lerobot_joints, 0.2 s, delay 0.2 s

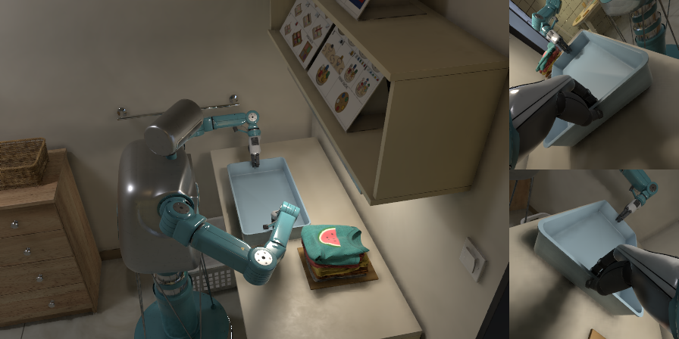R joints 76 40 -80 103 91 -57 -34, 451 -74 59, 0 0 -100, 1 100 0, 0, tips 15 43 123, 21 54 125, 3 55 125. L joints 48 62 -34 77 105 -90 -87, 455 407 58, 0 0 -100, 2 100 0, 0, tips 16 -43 123, 21 -54 125, 5 -55 125. Torso joints 264. Base. Camera 132 -1375 1378, 14 79 -60, 98 -20 -3
{"right_j1.pos": 76.2, "right_j2.pos": 39.6, "right_j3.pos": -80.1, "right_j4.pos": 102.8, "right_j5.pos": 91.3, "right_j6.pos": -56.7, "right_j7.pos": -33.7, "right_grip.pos": 0, "right_thumb_x.pos": 14.9, "right_thumb_y.pos": 42.9, "right_thumb_z.pos": 123.4, "right_index_x.pos": 21.3, "right_index_y.pos": 54.3, "right_index_z.pos": 124.8, "right_middle_x.pos": 2.6, "right_middle_y.pos": 54.6, "right_middle_z.pos": 124.8, "left_j1.pos": 47.5, "left_j2.pos": 62.3, "left_j3.pos": -34.4, "left_j4.pos": 76.9, "left_j5.pos": 104.5, "left_j6.pos": -90.1, "left_j7.pos": -87.1, "left_grip.pos": 0, "left_thumb_x.pos": 16.0, "left_thumb_y.pos": -42.8, "left_thumb_z.pos": 123.3, "left_index_x.pos": 21.3, "left_index_y.pos": -54.1, "left_index_z.pos": 125.0, "left_middle_x.pos": 5.2, "left_middle_y.pos": -54.7, "left_middle_z.pos": 124.7, "t1.pos": 264.3, "forward.pos": 0.0, "left.pos": 0.0, "turn_left.pos": 0.0}

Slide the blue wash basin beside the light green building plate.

{"right_j1.pos": 76.0, "right_j2.pos": 39.5, "right_j3.pos": -80.0, "right_j4.pos": 102.7, "right_j5.pos": 91.1, "right_j6.pos": -56.6, "right_j7.pos": -33.7, "right_grip.pos": 0, "right_thumb_x.pos": 17.9, "right_thumb_y.pos": 74.9, "right_thumb_z.pos": 105.4, "right_index_x.pos": 19.2, "right_index_y.pos": 29.3, "right_index_z.pos": 110.8, "right_middle_x.pos": 5.0, "right_middle_y.pos": 41.6, "right_middle_z.pos": 117.8, "left_j1.pos": 47.3, "left_j2.pos": 62.2, "left_j3.pos": -34.4, "left_j4.pos": 76.8, "left_j5.pos": 104.2, "left_j6.pos": -89.8, "left_j7.pos": -87.3, "left_grip.pos": 1, "left_thumb_x.pos": 20.6, "left_thumb_y.pos": -73.9, "left_thumb_z.pos": 106.2, "left_index_x.pos": 18.9, "left_index_y.pos": -28.8, "left_index_z.pos": 111.2, "left_middle_x.pos": 5.0, "left_middle_y.pos": -40.9, "left_middle_z.pos": 116.9, "t1.pos": 264.3, "forward.pos": 0.0, "left.pos": -0.2, "turn_left.pos": 0.0}
